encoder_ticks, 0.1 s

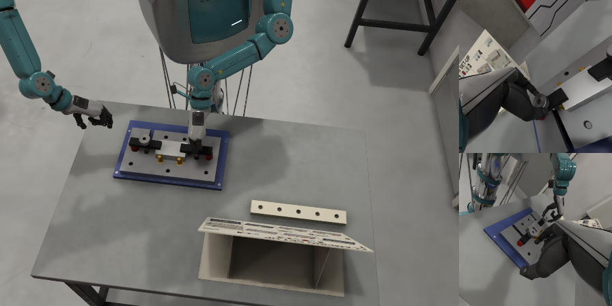R joints 38 103 -87 105 149 -38 -113, 211 -458 182, 0 0 -100, 40 92 0, 41, tips 15 8 124, 15 85 125, 6 43 74. L joints 43 -15 -88 67 8 -66 65, 357 -196 108, 0 0 -100, -90 44 0, 19, tips 15 -21 125, 16 -66 126, 7 -44 70. Torso joints 518. Base. Camera 1033 -456 1180, -47 27 -84, 44 90 4
2476,3219,1060,3241,3746,1614,766,41,15,8,124,15,85,125,6,43,74,2535,1878,1050,2807,2138,1292,2790,19,15,-21,125,16,-66,126,7,-44,70,518,0,0,2048

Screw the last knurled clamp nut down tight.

2476,3219,1060,3241,3746,1614,767,41,15,9,124,15,85,125,6,44,74,2535,1878,1050,2806,2138,1292,2789,4,9,-33,123,21,-56,123,7,-45,69,518,0,0,2048
